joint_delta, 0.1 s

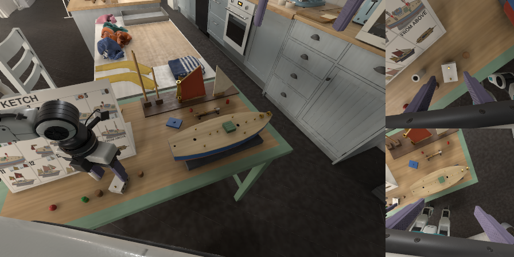R joints 123 15 -89 57 -67 115 -133, 501 -121 474, 0 0 -100, 0 -100 0, 128. L joints 81 77 -100 134 74 -77 58, 307 299 84, 1 0 -100, -1 -100 0, 70. Torso joints 406. Base. Head 9 51. Camera 145 13 570, 62 10 -77, 16 -99 0

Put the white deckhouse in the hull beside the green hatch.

R500500500499500500500500 L493497497496492507501503
